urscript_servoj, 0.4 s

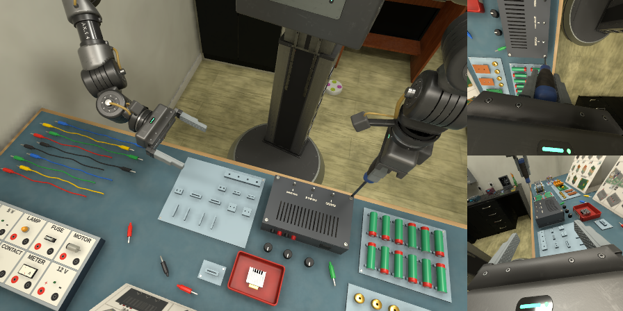R joints 80 39 -121 91 10 40 -114, 512 -85 168, -11 96 -25, 99 12 0, 110. L joints 118 49 -122 134 -70 7 -98, 397 317 222, -1 0 -100, -100 -2 1, 29. Torso joints 781. Base. Camera 777 200 719, -45 -28 -85, -50 86 -2
servoj([1.4017, 0.6890, -2.1087, 1.5942, 0.1670, 0.7030, -1.9962]) # right
rq_move(1) # right
servoj([2.0670, 0.8472, -2.1215, 2.3333, -1.2304, 0.1257, -1.7023]) # left
rq_move(187) # left
set_torso([0.781])
set_base([0.000, 0.000, 0.0000])

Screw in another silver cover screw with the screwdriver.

servoj([1.4038, 0.6902, -2.1089, 1.5970, 0.1661, 0.7016, -1.9962]) # right
servoj([2.0731, 0.8439, -2.1267, 2.3367, -1.2247, 0.1229, -0.8593]) # left
rq_move(255) # left
set_torso([0.780])
set_base([0.000, 0.000, -0.0001])
